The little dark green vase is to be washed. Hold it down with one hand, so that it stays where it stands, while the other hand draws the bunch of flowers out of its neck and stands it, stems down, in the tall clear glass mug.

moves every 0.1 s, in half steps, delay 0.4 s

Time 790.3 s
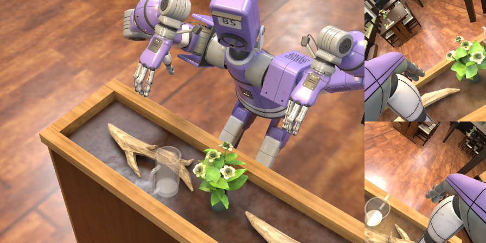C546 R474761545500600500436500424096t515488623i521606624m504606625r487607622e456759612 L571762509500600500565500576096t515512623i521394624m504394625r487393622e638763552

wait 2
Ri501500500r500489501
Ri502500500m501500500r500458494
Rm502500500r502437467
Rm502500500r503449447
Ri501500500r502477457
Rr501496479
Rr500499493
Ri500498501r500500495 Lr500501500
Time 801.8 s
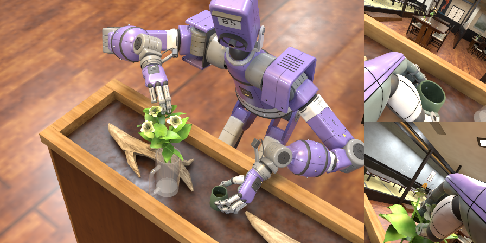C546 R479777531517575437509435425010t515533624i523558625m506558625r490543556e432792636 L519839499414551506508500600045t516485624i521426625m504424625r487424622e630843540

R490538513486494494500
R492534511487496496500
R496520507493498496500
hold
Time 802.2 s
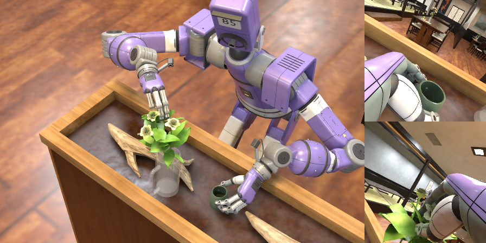C546 R477785534522568430509427432011t516532624i523558625m506558625r490543556e430801643 L519839499414551506508500600045t516485624i521426625m504424625r487424622e630843540

hold
R497506500499500499500t501511497i500495498m500496498 Lt499489498i499506499m500504499r501502500
R494512500t500504499i500498499m500499499 Lt500496500i500502500m500501500r500501500
R493514501496498499500t500499500i500501500m500501500 Lt500501500i500499500m500499500r500499500
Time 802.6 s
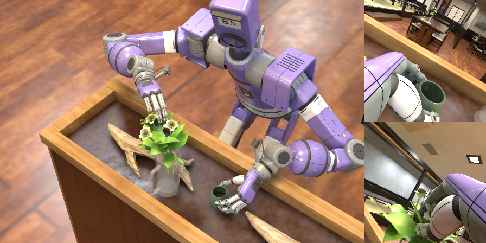C546 R476791536526561426509422439011t516532624i523558625m506558625r490543556e430809648 L519839499414551506508500600045t516485624i521426625m504424625r487424622e630843540

R496512501t500499500i500501500m500501500 Lt500501500r500498500
R499508501499500499500t500498500i500502500m500502500 Lt500501500i500498500m500498500r500497500
Rt500498500i500503500m500503500 L503500500t500502500i500497500m500497500r500497500
R500500500t500494500i500507500m500508500r500499502 L518488499t500505500i500492500m500494500r500494500
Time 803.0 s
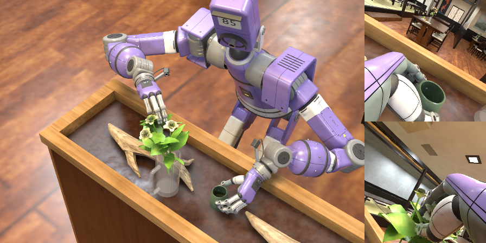C546 R476792536527560425508421439011t516532624i524559625m506558625r490543556e430810649 L519839499414551506507500600046t516485624i521426625m504424625r488424622e630843540

R499498501t500490500i500514500m499515500r500499505 L535476498t499510500i500487500m500490500r500490500
R494486517t500486500i500517500m500519499r500499505 L545466497t499514500i500484500m500486500r500486500
R489474534t499483500i500517500m500517500r500499506 L547462498t499509500
R483468545t499485500i500514500m500514500r500499505e502464552 L551454497
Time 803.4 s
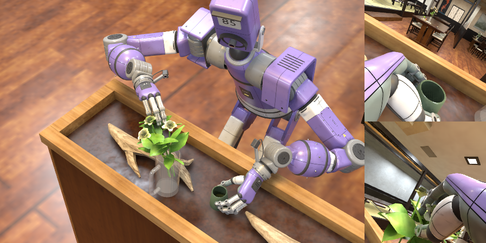C546 R475794536528559424508420441016t516530624i523561625m506560626r490543556e430811650 L519840499414551506507500600050t516487624i521424625m504421626r487421622e630843540

R479466552t500491500m500508500r500499504 L558446496
R476460564 L565438494
R476456572 L568434494
R479462567r500500501 L557444497
